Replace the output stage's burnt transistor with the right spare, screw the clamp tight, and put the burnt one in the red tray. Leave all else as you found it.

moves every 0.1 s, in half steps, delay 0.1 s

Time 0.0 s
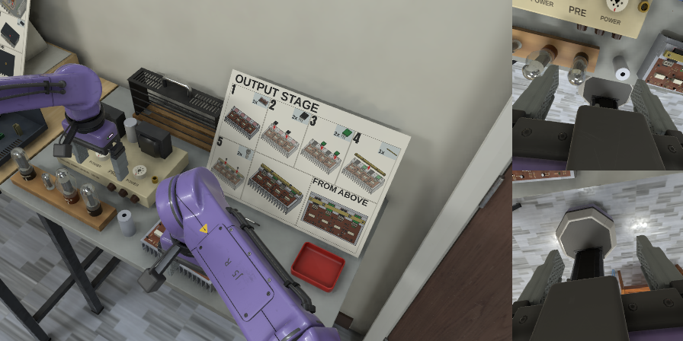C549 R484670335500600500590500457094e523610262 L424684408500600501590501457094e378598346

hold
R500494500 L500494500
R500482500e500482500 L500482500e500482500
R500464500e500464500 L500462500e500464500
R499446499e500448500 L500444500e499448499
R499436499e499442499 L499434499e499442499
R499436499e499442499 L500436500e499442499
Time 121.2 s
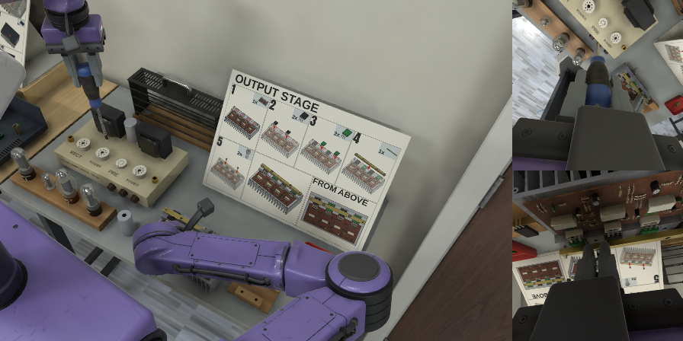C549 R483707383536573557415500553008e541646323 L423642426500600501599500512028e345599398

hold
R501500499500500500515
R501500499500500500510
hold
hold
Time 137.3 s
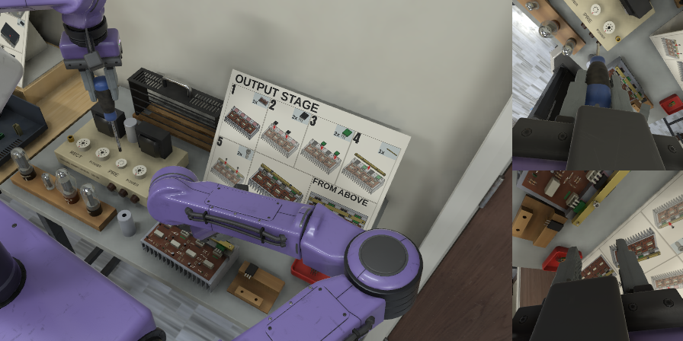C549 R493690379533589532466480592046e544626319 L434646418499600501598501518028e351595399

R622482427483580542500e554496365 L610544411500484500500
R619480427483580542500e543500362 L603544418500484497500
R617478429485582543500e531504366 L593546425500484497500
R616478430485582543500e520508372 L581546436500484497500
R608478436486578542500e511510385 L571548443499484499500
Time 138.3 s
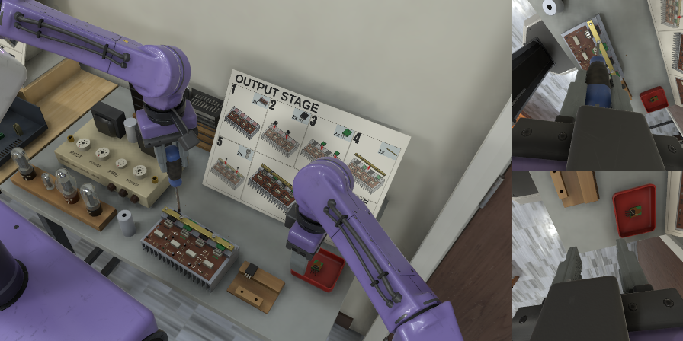C549 R530685357500600500553500585046e556627277 L466663393499600500593501538028e385584398

hold
hold
hold
L499512501
L496524504499510499500
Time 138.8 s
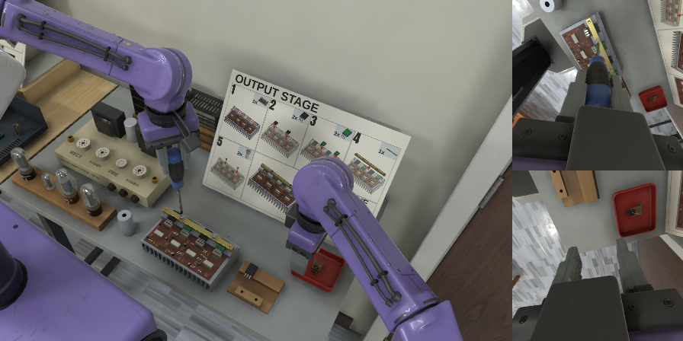C549 R530685357500600500553500585046e556627277 L466664392499600500592501538028e386584398

L496524504497552500500e497534533
L497516503497600500500e493550546
L500506503499636499500e494560551
L500504503499652499500e495564550
L500502503499656499500e496564545
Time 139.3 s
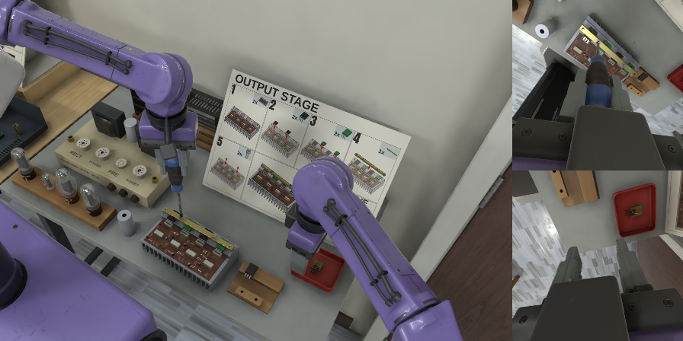C549 R530685357500600500553500585046e556626277 L466667393499600499599501486028e385590404

L500502503499658499500e497564541
L501502501499658499500e500564538
L500502500500658497500e501562534
L500502500500660497500e501562531
L500504500500660497500e502562527
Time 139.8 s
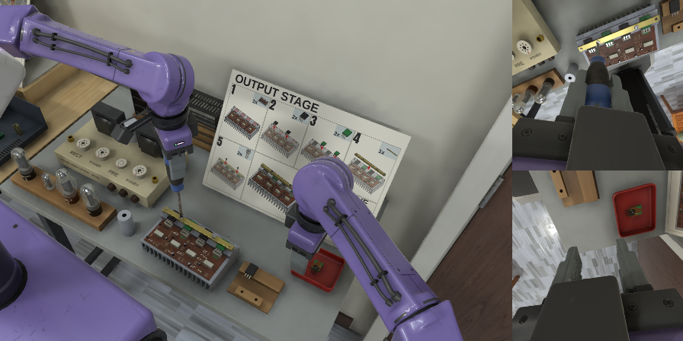C549 R530685357500600500553500585046e556626277 L465667394499600500534500406028e385603412

L501504501499660499500e504564525
L501504501499658499500e504564522
L500504500497658497500e504564520
L500504500497658497500e505564518
L499504499497660497500e505566515
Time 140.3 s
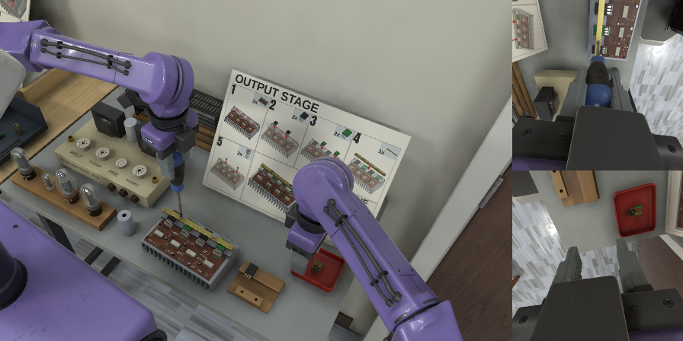C549 R530685357500600500553500585046e556626277 L466667395499600500431499428028e386614416

L500504497497660497500e509566514
L500504497499660499500e509566511
L500504497497660500500e510566509
L499504499497660500500e514568505
L499504499497660500500e513568504
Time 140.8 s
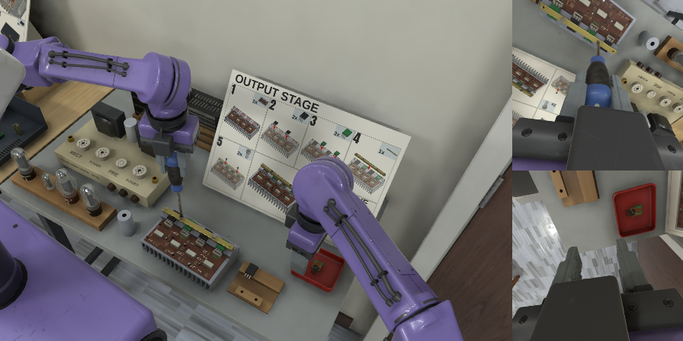C549 R530685357500600500553500585046e556626277 L467667394500600500404500529028e388626419

L497504500497660500500e517568499
R500498500 L497504500497660500500e515556498
L497504500499658501500e510540498
L497504500499658501500e503520500
L497504500499660501500e504506498
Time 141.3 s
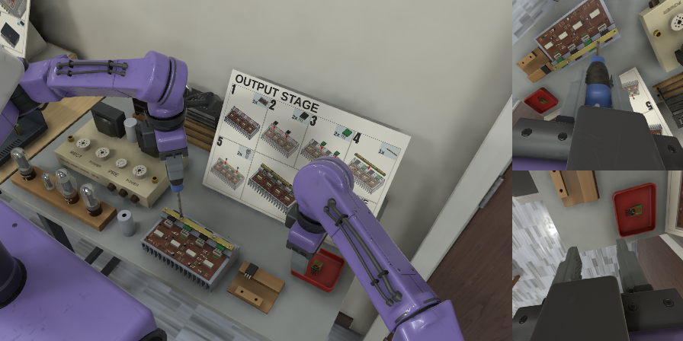C549 R530685357500600500553500585046e556626277 L467667393500600499483501598028e391638419

L499504501500652503500e503510500
L499504501500610503500
L499504501501562501500
hold
L499504501501508501500
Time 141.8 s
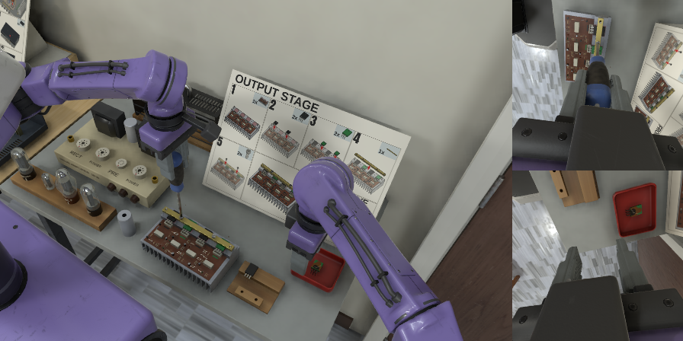C549 R530685357500600500553500585046e556627277 L466667393500600499559501581028e391641419

hold
hold
hold
L499494501
L499484501501490501500
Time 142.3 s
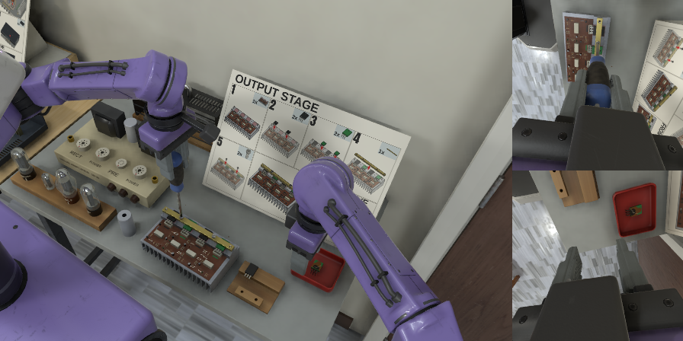C549 R530685357500600500553500585046e556627277 L466667393500600499561501579028e391641419

L499484501501450501500
L499486499501402501500
L500494497500364500500e483440501
L500496497500346500500e482438499
L500498500500342500500e484440496
